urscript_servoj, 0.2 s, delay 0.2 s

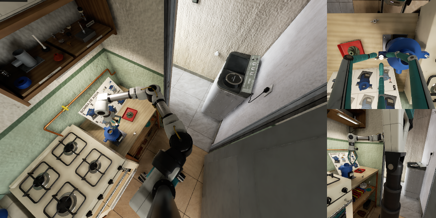R joints 78 32 -87 80 -100 85 160, 573 -98 969, 0 1 -100, 38 93 1, 33, tips 0 -23 199, 20 12 199, -20 11 199. Torso joints 479. Base. Camera 18 -57 1984, 28 -36 -89, -78 -62 0
servoj([1.3612, 0.5650, -1.5147, 1.3970, -1.7414, 1.4762, 2.7930])
rq_move(208)
set_thumb([0.000, -0.023, 0.199])
set_index([0.020, 0.012, 0.199])
set_middle([-0.020, 0.011, 0.199])
set_torso([0.479])
set_base([0.000, 0.000, 0.0000])

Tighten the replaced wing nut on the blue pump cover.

servoj([1.3890, 0.5678, -1.5214, 1.4024, -1.7141, 1.4897, 2.2625])
rq_move(207)
set_index([0.020, 0.011, 0.199])
